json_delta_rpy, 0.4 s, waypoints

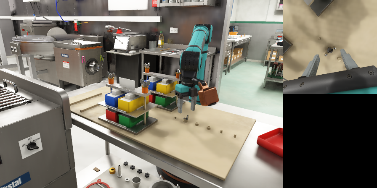R 675 4 75, 0 0 -100, -70 72 0, 61. Base. Camera 1561 106 465, -88 -32 -34, -35 94 1

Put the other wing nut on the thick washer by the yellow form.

{"arm": {"position": {"x": 2.1, "y": 3.4, "z": -8.3}, "rotation": {"roll": 0.1, "pitch": -0.4, "yaw": 0.8}}}
